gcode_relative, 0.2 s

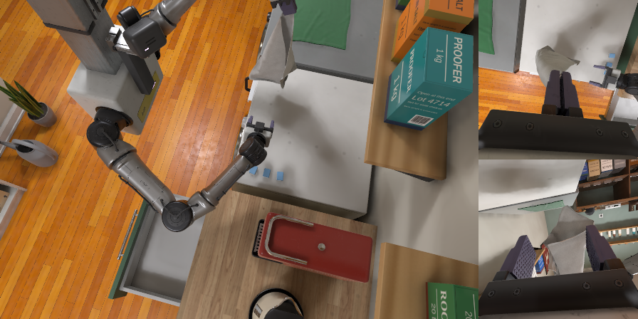R 550 -14 990, 0 88 -47, -100 0 0, 71. L 565 204 1335, 45 0 -89, 3 -100 2, 2. Base. Camera 598 -535 2036, -8 32 -94, 97 24 0

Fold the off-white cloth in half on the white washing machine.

T2 G91 G1 X0.0 Y0.0 Z0.0 A0.0 B0.0 C0.0 S0.4
